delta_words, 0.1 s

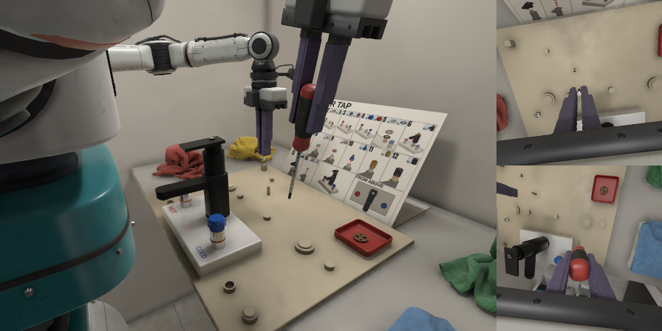R 85 80 389, -11 98 18, 52 21 -83, 29. L 40 222 680, 1 100 0, 53 0 -85, 8. Base. Camera 382, -1 36 93, 100 2 0

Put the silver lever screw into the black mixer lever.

R right 0 close 28 L left 8 up 28 near 11 tipaway 0 close 1 B500500500
